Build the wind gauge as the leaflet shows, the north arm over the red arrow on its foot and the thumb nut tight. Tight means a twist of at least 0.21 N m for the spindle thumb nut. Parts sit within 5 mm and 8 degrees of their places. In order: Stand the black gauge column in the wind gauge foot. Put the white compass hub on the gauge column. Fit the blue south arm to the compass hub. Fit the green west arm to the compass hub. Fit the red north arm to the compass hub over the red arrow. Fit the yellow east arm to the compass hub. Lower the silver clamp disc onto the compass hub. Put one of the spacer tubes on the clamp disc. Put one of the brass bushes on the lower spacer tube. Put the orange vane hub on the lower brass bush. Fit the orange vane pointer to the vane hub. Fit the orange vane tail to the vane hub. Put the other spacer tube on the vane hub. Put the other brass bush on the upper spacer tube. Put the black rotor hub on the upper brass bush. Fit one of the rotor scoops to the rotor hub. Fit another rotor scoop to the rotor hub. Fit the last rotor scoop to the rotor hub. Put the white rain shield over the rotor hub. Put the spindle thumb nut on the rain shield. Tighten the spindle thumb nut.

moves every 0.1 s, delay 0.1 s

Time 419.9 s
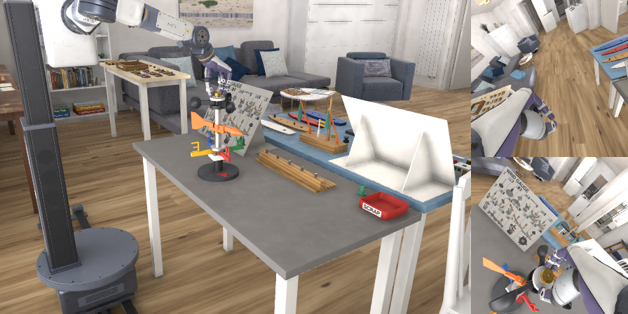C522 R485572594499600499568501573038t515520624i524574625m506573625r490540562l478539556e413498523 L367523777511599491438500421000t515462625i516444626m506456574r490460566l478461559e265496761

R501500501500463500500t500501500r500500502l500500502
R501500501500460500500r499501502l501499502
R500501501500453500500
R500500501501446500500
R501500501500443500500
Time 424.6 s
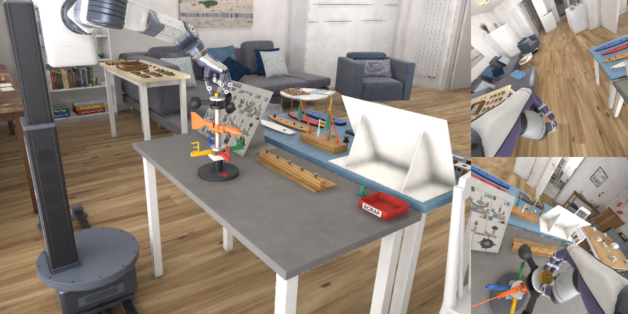C522 R486572594500600500600500506022t516528624i524565625m506565625r489543556l478542551e417502524 L367523777511599491438500421000t515462625i516444626m506456574r490460566l478461559e265496761

R500500499500495500500t500499500i500501500m500501500
R500501499500482501500t500497500i500503500m500503500
R499502500499468501500t500496500i500505500m500505500
R499501500500461500500t499494500i500507500m500508500r500498504l501498504
R500499500501463500500t499496500i500505500m500505500r500499504l500499503
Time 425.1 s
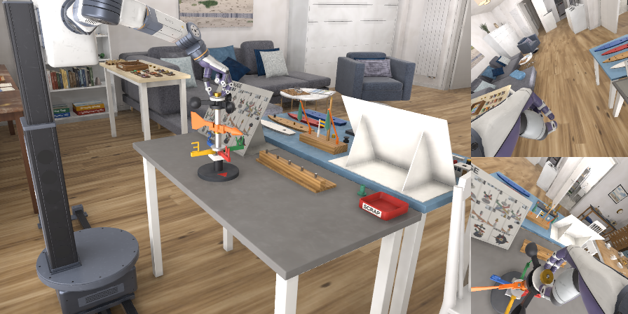C522 R485573594499600499593501536030t516524624i524570626m506569625r489543556l478542551e415500523 L367523777511599491438500421000t515462625i516444626m506456574r490460566l478461559e265496761

R501498500501466500500i500502500r500498507l501498506
R501499500500467500500r500500504l500500503
R501500500500466500500r500500503l500500503
R500500500500465500500r500500502l500500502
R500500501501464500500r500500502
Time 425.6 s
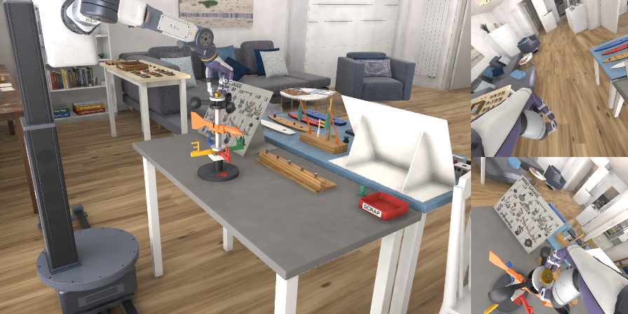C522 R486572594499600499556501583037t515521624i524573626m506573625r490541563l478540557e414498523 L367523777511599491438500421000t515462625i516444626m506456574r490460566l478461559e265496761

R500500501501460500500
R500500501500451500500r500500501l501500501
R500500501500445500500r500499501
R500501500500442501500
R500501500500442501500r500499501e537534534
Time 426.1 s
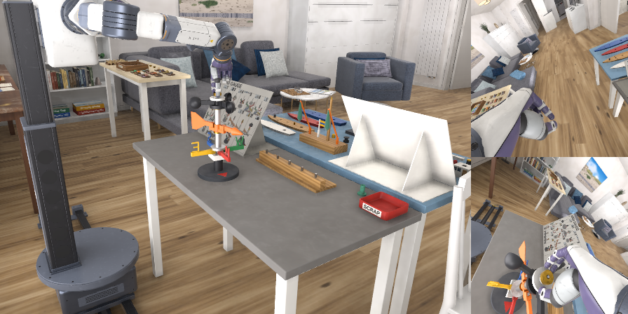C522 R486572594500600500478500598037t515521624i524573626m506573625r490541565l479539559e424511529 L367523777511599491438500421000t515462625i516444626m506456574r490460566l478461559e265496761

R500501500499442500500
R500500500499443500500
R500500500498442500500e530515539
R501500500498455500500
R501500500498476500500
